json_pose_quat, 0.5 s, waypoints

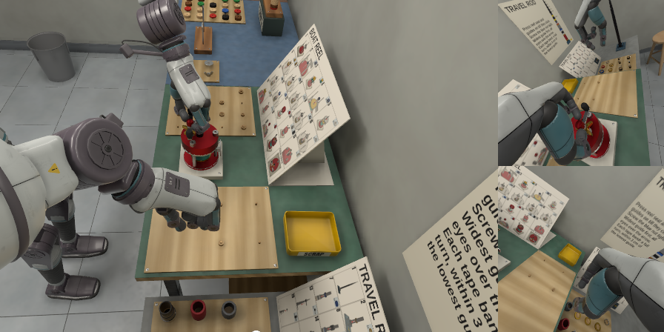R 602 -315 189, 0 0 -100, 100 -1 0, 11, tips 22 36 153, 23 80 155, 9 55 92. L 587 -6 143, 0 0 -100, -64 77 0, 13, tips 25 -33 133, 27 -77 134, 9 -55 79. Base. Camera 643 -603 728, 11 62 -78, 99 -7 8
{"right": {"position": [0.602, -0.315, 0.189], "rotation": [0.002, 0.712, 0.702, 0.001], "gripper": 0.011, "thumb": [0.022, 0.036, 0.153], "index": [0.023, 0.080, 0.155], "middle": [0.009, 0.055, 0.092]}, "left": {"position": [0.587, -0.006, 0.143], "rotation": [0.000, 0.342, -0.940, 0.002], "gripper": 0.013, "thumb": [0.025, -0.033, 0.133], "index": [0.027, -0.077, 0.134], "middle": [0.009, -0.055, 0.079]}, "base": [0.000, 0.000, 0.000]}

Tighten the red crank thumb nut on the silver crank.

{"right": {"thumb": [0.021, 0.035, 0.153]}, "left": {"position": [0.584, -0.005, 0.142], "rotation": [0.002, 0.474, -0.881, -0.004], "gripper": 0.010, "thumb": [0.025, -0.037, 0.133], "index": [0.026, -0.079, 0.135], "middle": [0.009, -0.054, 0.092]}}
